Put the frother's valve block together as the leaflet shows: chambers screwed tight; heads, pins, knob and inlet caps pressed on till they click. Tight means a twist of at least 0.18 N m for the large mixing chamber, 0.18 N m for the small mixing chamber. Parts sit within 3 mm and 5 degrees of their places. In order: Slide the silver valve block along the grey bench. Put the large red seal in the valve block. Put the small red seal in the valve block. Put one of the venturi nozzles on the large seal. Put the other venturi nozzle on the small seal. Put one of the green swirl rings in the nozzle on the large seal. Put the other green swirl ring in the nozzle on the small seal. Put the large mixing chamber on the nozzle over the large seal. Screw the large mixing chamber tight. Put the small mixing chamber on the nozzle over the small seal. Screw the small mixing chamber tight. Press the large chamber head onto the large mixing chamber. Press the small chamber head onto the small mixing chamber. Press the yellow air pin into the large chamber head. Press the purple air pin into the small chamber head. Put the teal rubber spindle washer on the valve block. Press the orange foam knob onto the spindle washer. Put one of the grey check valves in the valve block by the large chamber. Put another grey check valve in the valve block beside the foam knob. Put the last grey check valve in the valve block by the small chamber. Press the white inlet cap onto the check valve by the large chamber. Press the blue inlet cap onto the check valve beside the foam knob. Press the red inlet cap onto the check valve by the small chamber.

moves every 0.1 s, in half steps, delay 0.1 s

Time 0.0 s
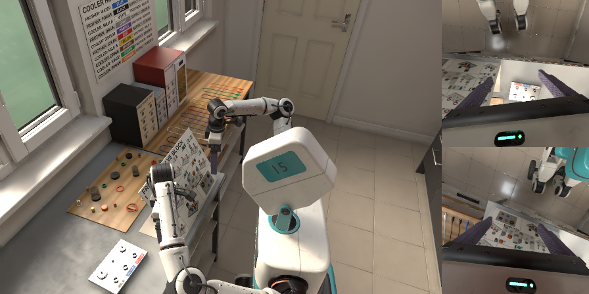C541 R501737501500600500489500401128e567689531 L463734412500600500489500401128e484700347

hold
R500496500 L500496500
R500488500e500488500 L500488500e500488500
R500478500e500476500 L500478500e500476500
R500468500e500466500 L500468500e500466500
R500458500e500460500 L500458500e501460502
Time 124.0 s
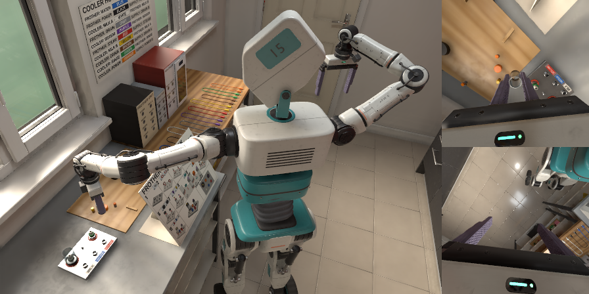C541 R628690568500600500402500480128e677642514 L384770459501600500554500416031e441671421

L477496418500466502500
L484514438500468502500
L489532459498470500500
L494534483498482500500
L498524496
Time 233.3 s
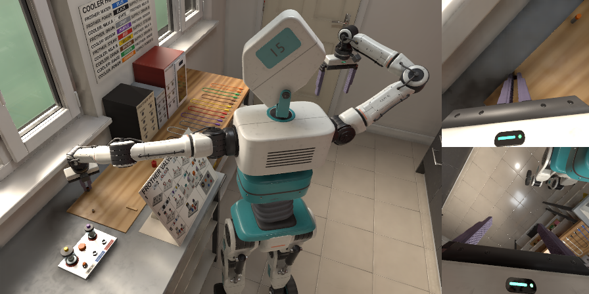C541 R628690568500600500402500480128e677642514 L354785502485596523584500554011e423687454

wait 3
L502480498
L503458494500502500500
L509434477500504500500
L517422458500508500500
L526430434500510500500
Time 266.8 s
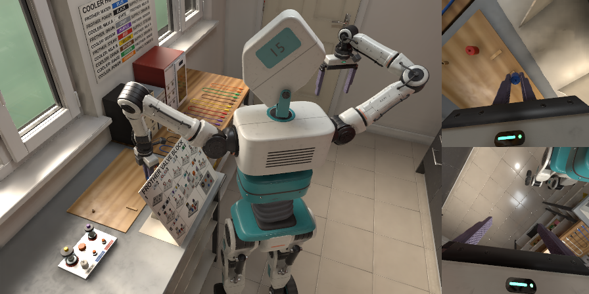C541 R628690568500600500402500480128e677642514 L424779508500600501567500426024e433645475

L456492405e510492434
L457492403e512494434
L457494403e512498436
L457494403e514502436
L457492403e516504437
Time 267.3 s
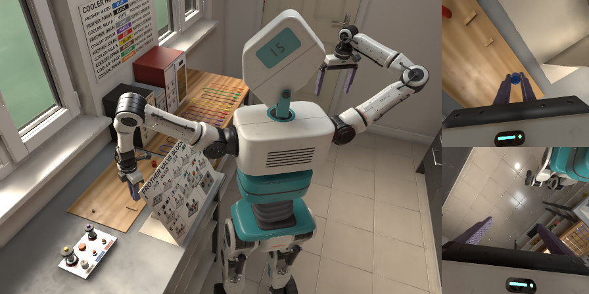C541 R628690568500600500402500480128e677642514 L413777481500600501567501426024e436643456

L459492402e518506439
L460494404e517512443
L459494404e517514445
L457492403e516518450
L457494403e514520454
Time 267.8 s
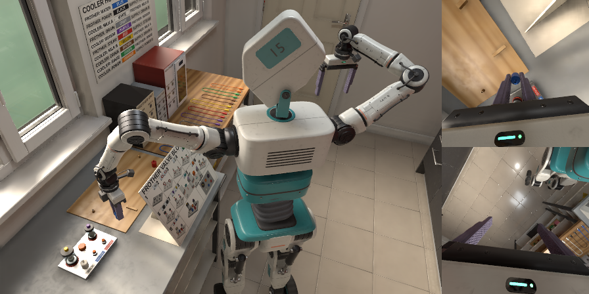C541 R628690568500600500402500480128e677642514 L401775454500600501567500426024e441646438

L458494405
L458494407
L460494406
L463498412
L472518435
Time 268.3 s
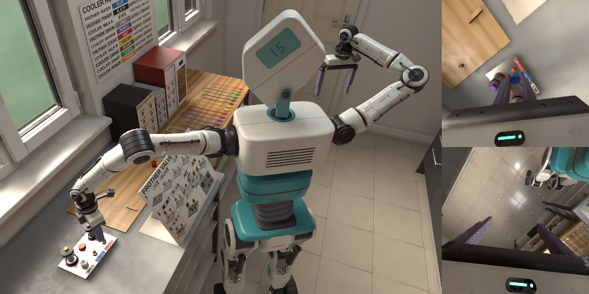C541 R628690568500600500402500480128e677642514 L390774427500600501567500426024e445654425

L483536462
L492536483
L497524494498500500500
L500512500
hold
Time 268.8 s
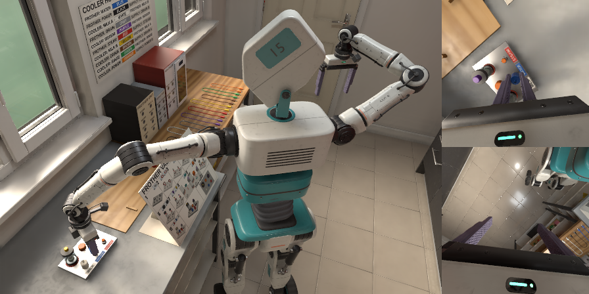C541 R628690568500600500402500480128e677642514 L387781420500600500567500426024e442663423

hold
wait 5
L500502500
L500506500
L500510500
L500510500
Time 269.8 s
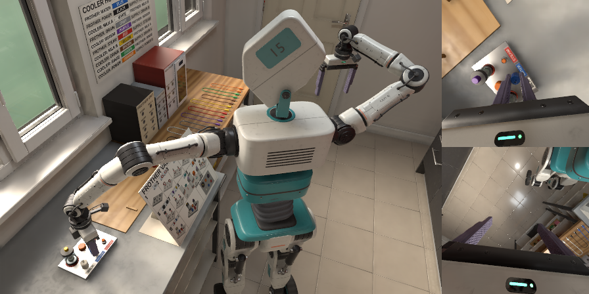C541 R628690568500600500402500480128e677642514 L387782420500600500567500426024e442663423

L500510500
L500516500
L500520500
L498502500
L502500502
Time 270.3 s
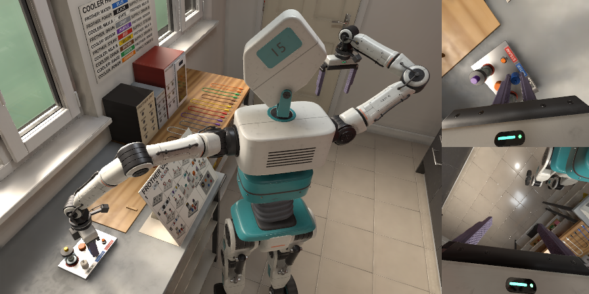C541 R629690568500600500402500480128e677642514 L386782420500600500567500426024e441664423

hold
hold
L500500500
hold
L500502500
L502506500
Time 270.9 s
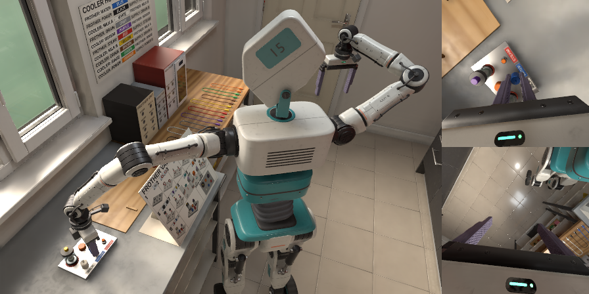C541 R628690568500600500402500480128e677642514 L387783420500600500567500426024e442664423

L502508500
L500510500
L500512500
L500512500
L500510500
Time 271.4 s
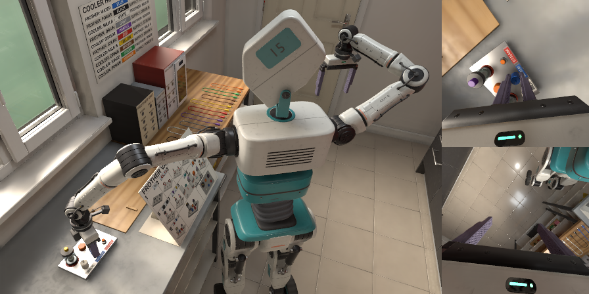C541 R628690568500600500402500480128e677642514 L387785420500600500567500426024e441665423

L500512500
L500516500
hold
L500516500
hold
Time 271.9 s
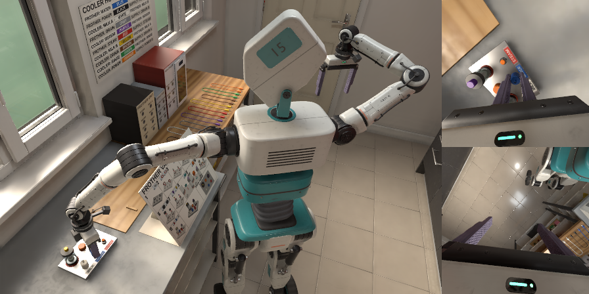C541 R629690568500600500402500480128e677642514 L387786420499600499567500426024e441666423

hold
L500508500
L500502500500502498515
L500500500500502498511
hold
hold
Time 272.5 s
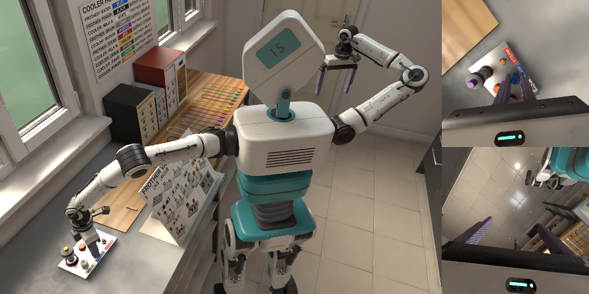C541 R628690568500600500402500480128e677642514 L387786420500600500566500425024e441666423

L500498500
L500482500
L500460500
L502432504
L505412511502504500500
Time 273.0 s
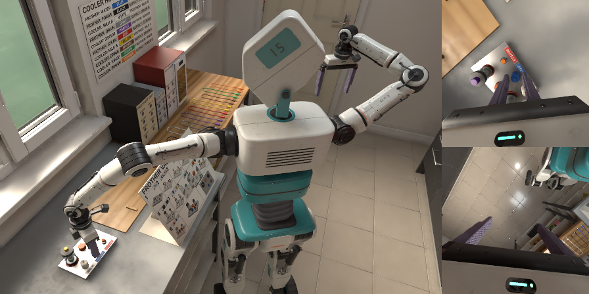C541 R628690568500600500402500480128e677642514 L387781420500600499566500425035e442663423

L511414535502508500500
L518430562500512500500
L525456584500514498500
L528480595500514498500e500460534
L529496601502516500500e493470537
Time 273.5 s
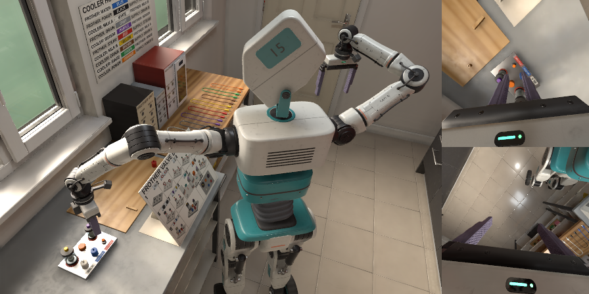C541 R628690568500600500402500480128e677642514 L391761433500600499560500420035e449647425

L529504601502518500500
L529508601502518500500
L531510603502518500500
L531512603502520498500
L529510601500522498505
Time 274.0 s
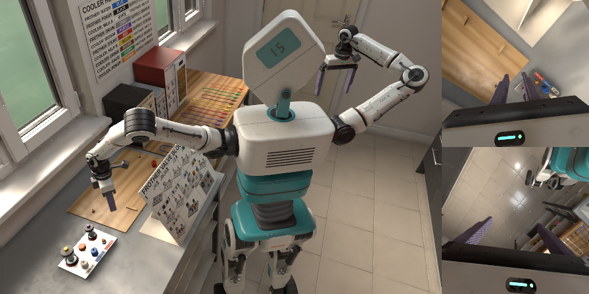C541 R628690568500600500402500480128e677642514 L399762461499600500545500411035e446641436

L529510599500522500500
L529510599502520500500
L531510601502520500500
L531510601502522500505
L529510601502520500505
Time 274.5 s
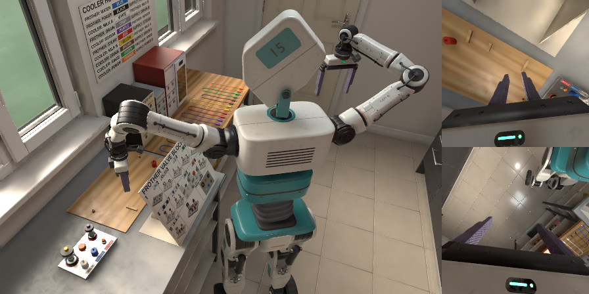C541 R628690568500600500402500480128e677642514 L407765490500600499526499403035e438643448

L529510601502520500497e468530548
L529510601502520500500
L529510601502518500500
L526508593502516500500
L525508586502514500500
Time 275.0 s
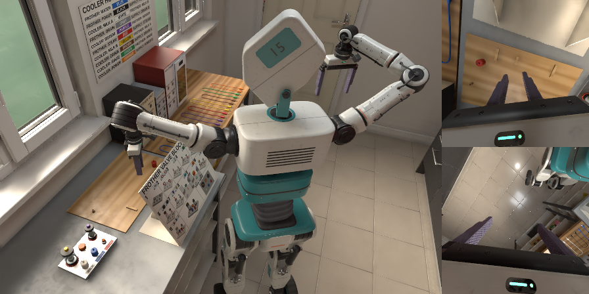C541 R628690568500600500402500480128e677641514 L415768518500600499507499400040e429654460

L524506580502512502500
L519506572502510502500
L517506566502510500500e500502564
L516516560502510500500e510480577
L517532550502510500500e511490573
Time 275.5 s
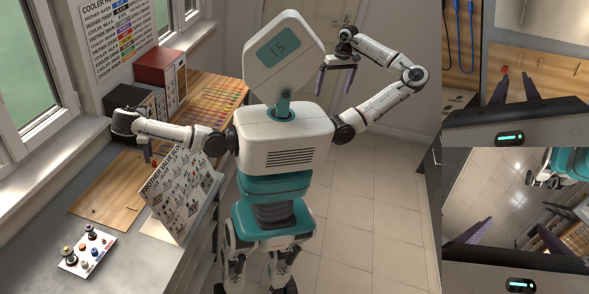C541 R628690568500600500402500480128e677642514 L421770538500600499496499400037e424665474

L512538531502508500500e509500553
L504532514e506502528
L501520504e501502510
hold
hold
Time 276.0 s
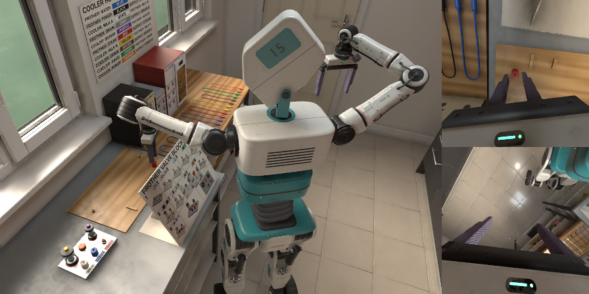C541 R628690568500600500402500480128e677642514 L423778546500600499491499400037e426664487

hold
hold
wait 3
L500524500
L502546502
L502546502
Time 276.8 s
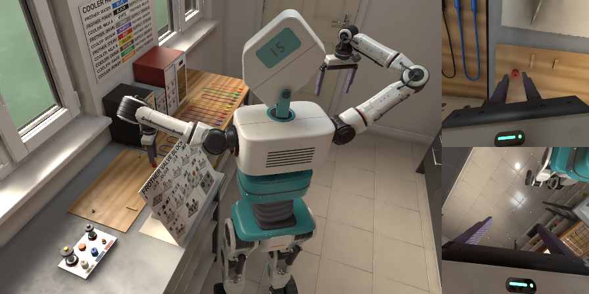C541 R628690568500600500402500480128e677642514 L423780546500600500491500400037e426665488

L500530502
L500516500
L500506500
hold
hold
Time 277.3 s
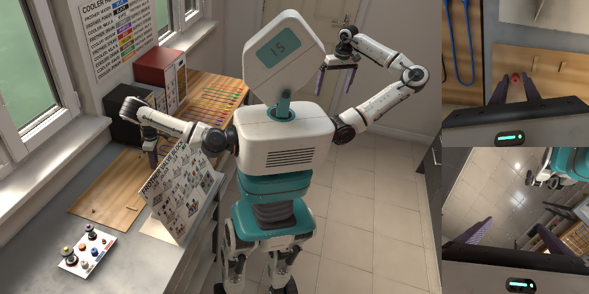C541 R628690568500600500402500480128e677642514 L423788546500600500491500400037e426668492

L500500500500500500463
hold
hold
hold
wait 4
L499482496500502500500
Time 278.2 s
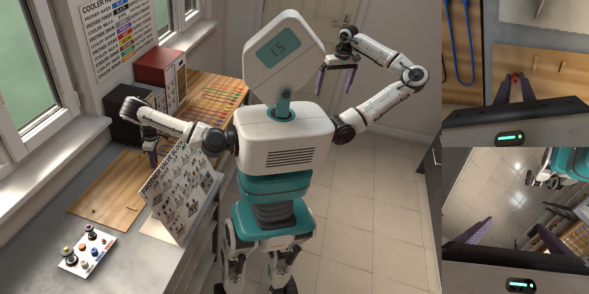C541 R628690568500600500402500480128e677642514 L423788546500600500491500400024e426668492

L495466489500504500500
L481466458500508500500
L469472427500512500500e484502407
L467484416500514498500e493490416
L465492414498516498500e507468441
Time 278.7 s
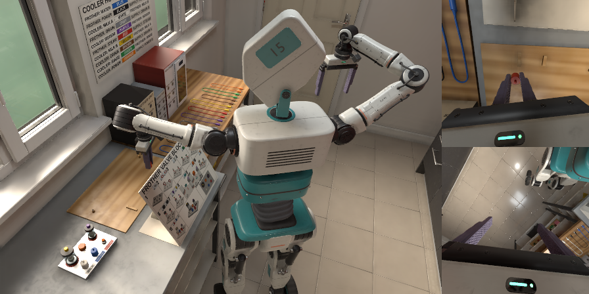C541 R628690568500600500402500480128e677642514 L419780535500600501483501401024e424667477

L462494410498518500500e513460456
L461492404498520502500e517456458
L461492400498522500500e519456459
L463494400498524500500
L467494401498524500500
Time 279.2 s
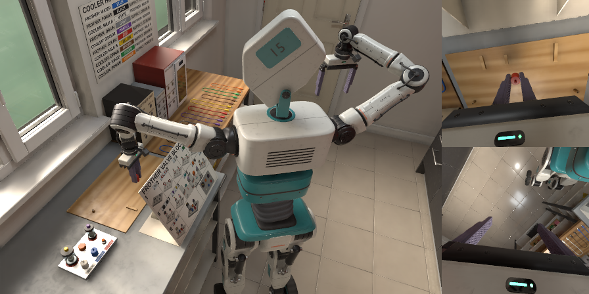C541 R628690568500600500402500480128e677642514 L408778509501600501464501407024e427656463

L469492399498524500500
L471492399498524500500
L473494399498524500500
L473494399498524500500
L475492400498526500500
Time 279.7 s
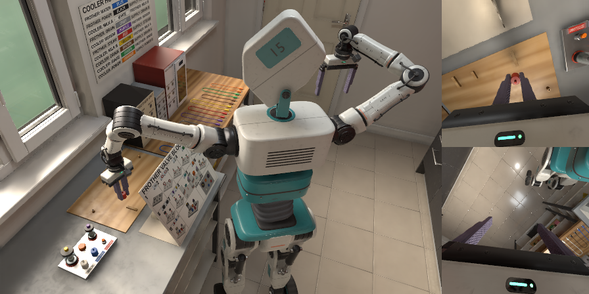C541 R628690568500600500402500480128e677642514 L400776481500600501444501417024e433650449

L479492400498524500500
L481492398498524500500
L481494398498522500500
L483494399498520500500
L485494399498520500500
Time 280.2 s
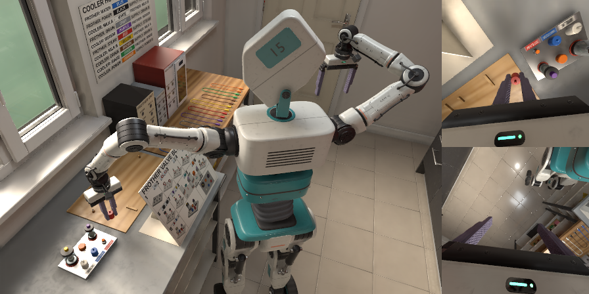C541 R628690568500600500402500480128e677642514 L395774453500600500427501432024e440650434

L486496405500520500500e523514459
L489512427500516500500
L492532453498514500500
L495534476
L499528492
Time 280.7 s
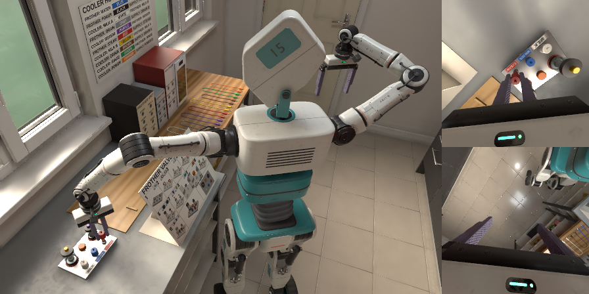C541 R628690568500600500402500480128e677642514 L392778433501600500417501444024e444656424

L500516498
hold
hold
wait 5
L500502502
L500504502
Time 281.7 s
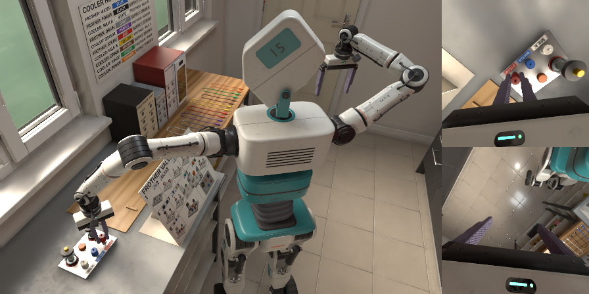C541 R628690568500600500402500480128e677642514 L392781432500600500417500444024e442659425

L500508500
L500510500
L500512500
L500512500
L500518500
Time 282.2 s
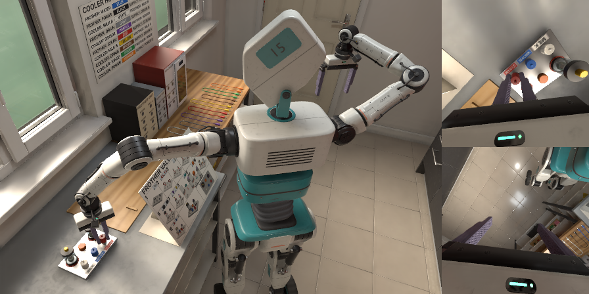C541 R629690568500600500402500480128e677642514 L392782433500600500417500444024e442660425

L500522500
L500502498
hold
hold
hold
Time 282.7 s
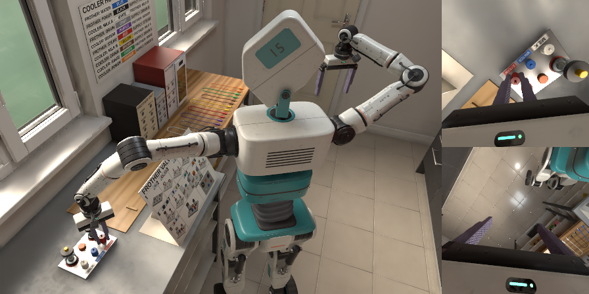C541 R628690568500600500402500480128e677642514 L392783432500600500417500444024e442660425

L500502500
hold
L502504500
L502508500
L502514500
L500514500
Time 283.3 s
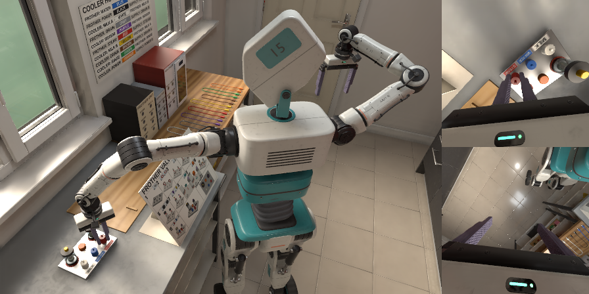C541 R628690568500600500402500480128e677642514 L392784432500600500417500444024e442660425

L500510500
L500510500
L500512500
L500514500
L500516500
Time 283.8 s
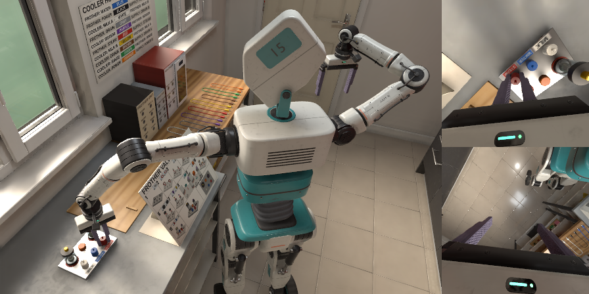C541 R629690568500600500402500480128e677642514 L392786432500600500417500444024e441662425

hold
hold
L500508500
L500504500500502498515
L500502500500502498511
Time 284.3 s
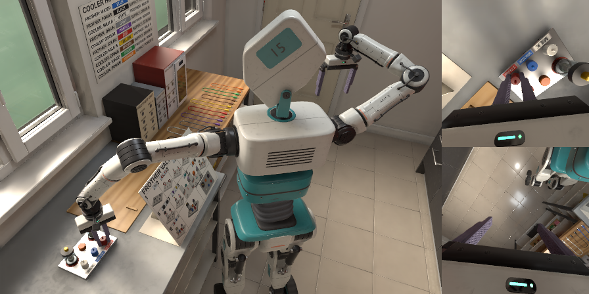C541 R628690568500600500402500480128e677642514 L392786432500600500417500444024e441662425

hold
hold
hold
hold
L500496500
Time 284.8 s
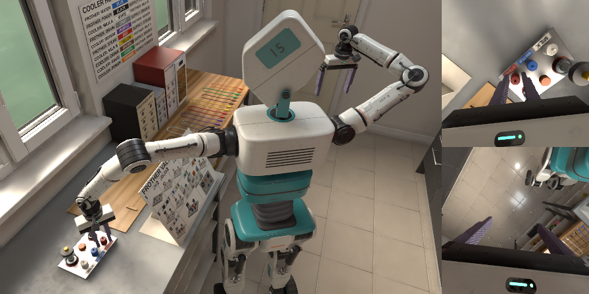C541 R628690568500600500402500480128e677642514 L392786432500600500417501445035e441662425

L500482500
L500464500
L500438500
L500414500500500500511
L500404500e538446495
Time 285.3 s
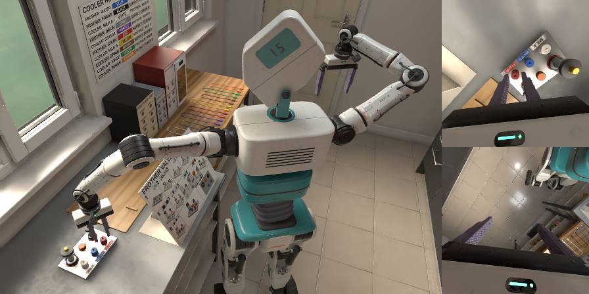C541 R628690568500600500402500480128e677642514 L392775432500600500417500445035e444657424

L494404501500500500540e532452500
L468418500500500500540e513478504
L439436498500500500540e487504510
L430460501502500498540e468524516
L432478501502500500525
